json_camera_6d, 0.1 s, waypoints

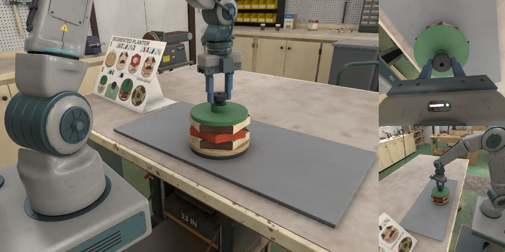R 84 -83 808, 4 91 41, 90 -21 39, 46. Base. Camera 426, -4 -91 -41
{"arm": {"position": [0.084, -0.083, 0.808], "rotation": [-0.439, -0.356, 0.825, 0.898, -0.213, 0.386], "gripper": 0.046}, "base": [0.000, 0.000, 0.000]}

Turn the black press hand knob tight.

{"arm": {"position": [0.082, -0.083, 0.809], "rotation": [0.062, -0.406, 0.912, 0.998, -0.001, -0.069], "gripper": 0.035}, "base": [0.000, 0.000, 0.001]}
